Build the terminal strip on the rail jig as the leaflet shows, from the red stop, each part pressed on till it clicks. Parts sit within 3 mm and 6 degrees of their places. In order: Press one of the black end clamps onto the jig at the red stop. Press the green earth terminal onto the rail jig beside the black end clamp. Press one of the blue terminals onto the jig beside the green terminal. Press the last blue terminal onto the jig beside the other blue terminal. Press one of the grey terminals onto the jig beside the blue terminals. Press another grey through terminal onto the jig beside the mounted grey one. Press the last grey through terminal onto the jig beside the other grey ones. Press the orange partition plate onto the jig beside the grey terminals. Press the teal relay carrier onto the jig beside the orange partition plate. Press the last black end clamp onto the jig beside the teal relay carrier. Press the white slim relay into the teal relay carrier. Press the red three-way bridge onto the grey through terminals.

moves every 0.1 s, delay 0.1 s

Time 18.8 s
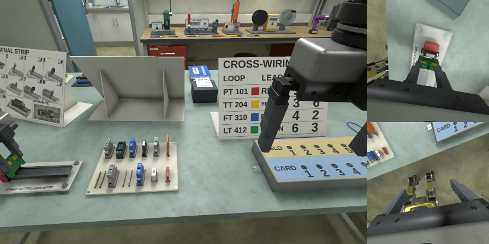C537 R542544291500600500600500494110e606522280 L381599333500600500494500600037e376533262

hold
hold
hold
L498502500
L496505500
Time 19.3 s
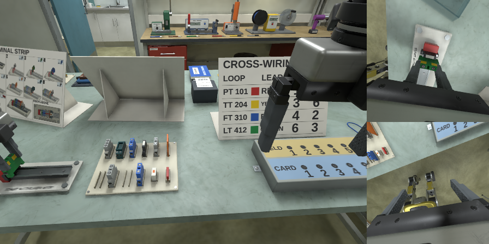C537 R542544292500600500600500494110e606522280 L381600334500600500494500600037e376533262

L496508500
L498509500
L500509500
L500509500
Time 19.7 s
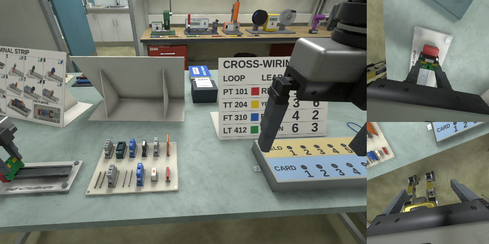C537 R542544292500600500600500494110e605522280 L379603333500600500494500600037e376534263

L500507500
hold
L500503500
L500499500
L500498500
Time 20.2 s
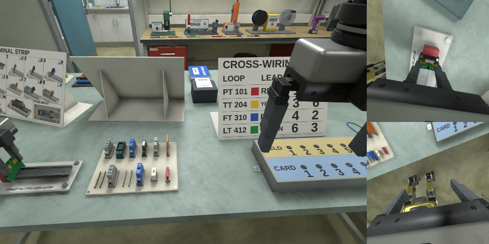C537 R542544292500600500600500494110e605522281 L379603334500600500494500600037e376534263

hold
hold
L500498501500500500515
L500498500500500500513
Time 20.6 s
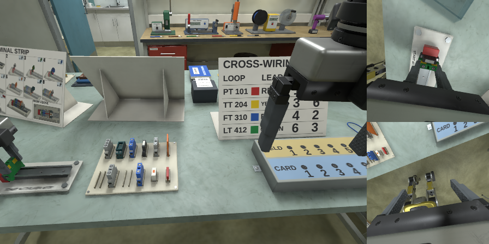C537 R542544291500600500600500494110e606522280 L379603333500600500494500600038e376534263

hold
hold
L501493500
L504480501
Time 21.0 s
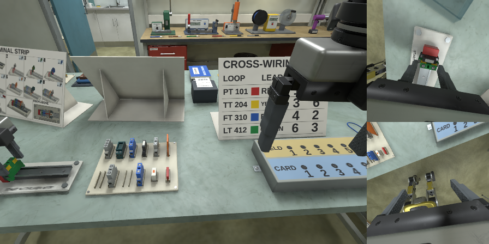C537 R542544292500600500600500494110e606522280 L379602333500600500494500600050e376534263

L517477503500500500504
L535487505
L548498507e507495514
L553503508e509494518
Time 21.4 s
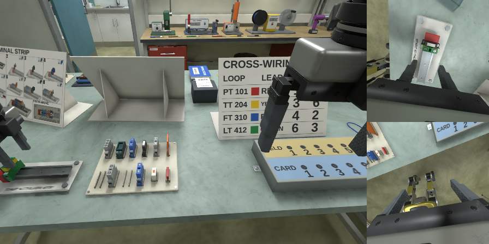C537 R542544292500600500600500494110e606522280 L390595335500600500494500600054e376532264

L554504508
L555505508
L554505510
L553504513
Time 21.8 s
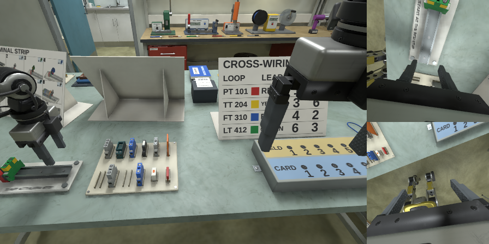C537 R542544292500600500600500494110e605522280 L413597338499600500494500600054e381531273

L552503516
L551502520
L550500524e535496533
L548500526e539496532
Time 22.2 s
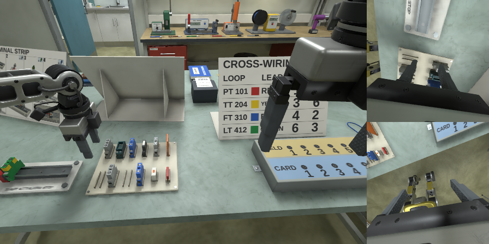C537 R542544291500600500600500494110e605522280 L436598346500600500494500600054e392531287

L545499526e539500528
L542500524
L533504519
L521509512
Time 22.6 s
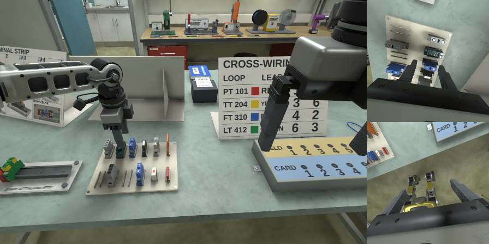C537 R542544291500600500600500494110e605522280 L455598357500600499494501600054e410530299

L509509506
L503504502
hold
L500500500
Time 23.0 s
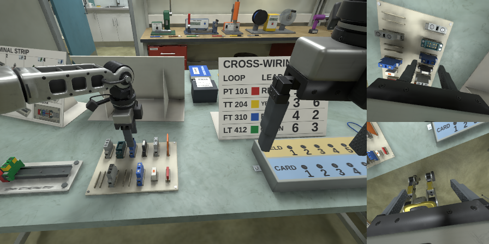C537 R542544291500600500600500494110e605522280 L459601359500600500494500600054e416532303

hold
hold
hold
L499500499
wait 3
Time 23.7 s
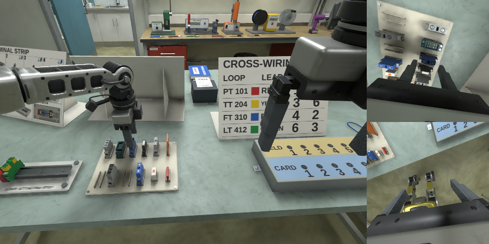C537 R542544292500600500600500494110e605522280 L459601359500600500494500600054e416532302

L500508500
L500516500
L500518500
L500513500
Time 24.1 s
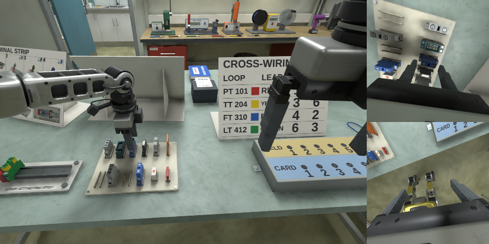C537 R542544291500600500600500494110e605522280 L459605359500600500494500600054e416534303

L500507500
hold
hold
L500500500500500500489
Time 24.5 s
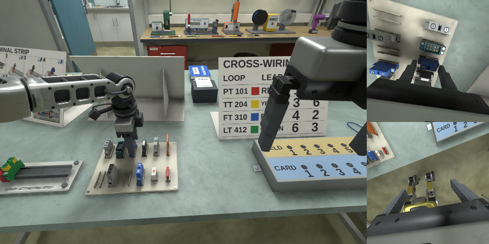C537 R542544292500600500600500494110e605522280 L458608359500600500494500600054e416536303

hold
hold
hold
L500499500500500500460
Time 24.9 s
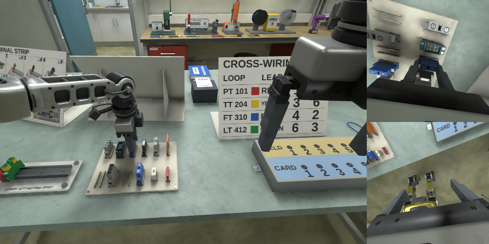C537 R542544291500600500600500494110e605522280 L458608359500600500494500600043e416536303

L500499500500500500460
L500500500500500500490
L500500500500500500490
L500500500500500500490
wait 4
L500485500
L500470500
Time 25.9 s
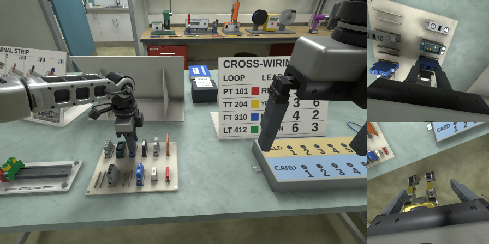C537 R542544291500600500600500494110e605522280 L458608359500600500494500600037e416536303

L500460500
L496460498500500500500
L483471490
L467486481
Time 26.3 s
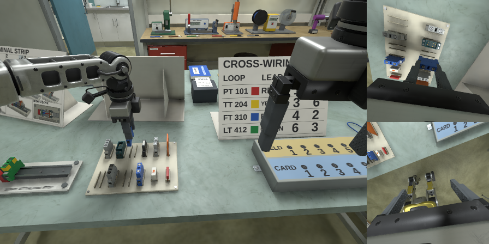C537 R542544292500600500600500494110e605522280 L458595359500600500494500600037e414529302

L457499476
L453507474
L452510474
L452509475
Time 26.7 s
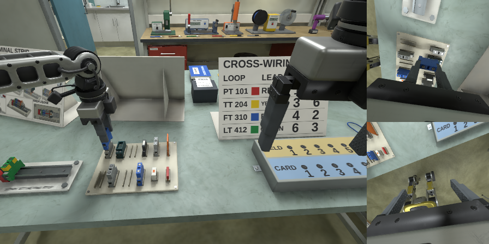C537 R542544291500600500600500494110e605522280 L441590349500600501494499600037e398528291

L451508478e470501467
L449508481
L448508485
L447509488
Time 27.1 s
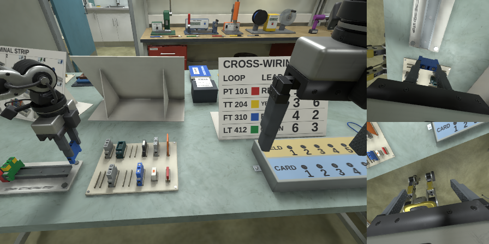C537 R542544292500600500600500494110e605522280 L419594339500600501494499600037e384529277

L448507491
L450506492500499501500
L456505493
L463505495
